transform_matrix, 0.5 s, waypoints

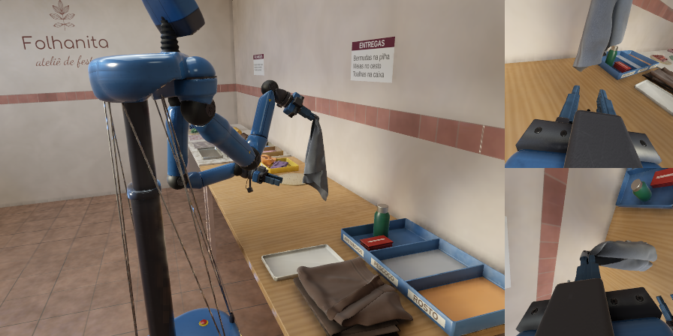R 618 27 492, 80 -16 -57, -59 -39 -71, 2. L 508 150 170, 76 -61 -23, -63 -78 0, 35. Base. Camera -116 -1397 720, 29 92 -28, 95 -31 -4
right matrix: 0.110 -0.585 0.803 0.618 -0.906 -0.391 -0.161 0.027 0.409 -0.710 -0.574 0.492; gripper: 0.002
left matrix: 0.177 -0.630 0.756 0.508 -0.140 -0.776 -0.615 0.150 0.974 0.003 -0.225 0.170; gripper: 0.035
base: 0.000 0.000 0.000

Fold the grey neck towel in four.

right matrix: 0.110 -0.585 0.803 0.618 -0.906 -0.391 -0.161 0.026 0.408 -0.711 -0.573 0.493; gripper: 0.000
left matrix: 0.179 -0.633 0.753 0.508 -0.148 -0.774 -0.616 0.149 0.973 -0.001 -0.233 0.170
